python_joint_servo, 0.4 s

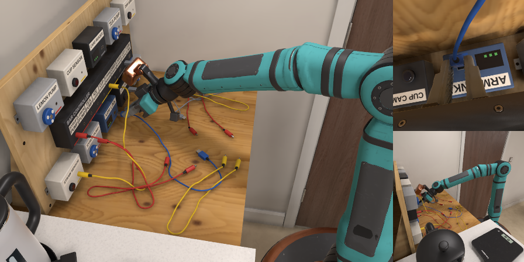R joints 49 1 114 56 27 -70, 606 -496 56, 74 -28 -61, 36 93 0, 16. Camera 555 428 738, -13 -75 -65, -98 18 -1
arm.servo_j([0.851, 0.020, 1.986, 0.975, 0.468, -1.227])
arm.gripper.move(0.016)

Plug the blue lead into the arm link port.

arm.servo_j([0.846, 0.027, 1.980, 1.014, 0.455, -1.264])
arm.gripper.move(0.000)
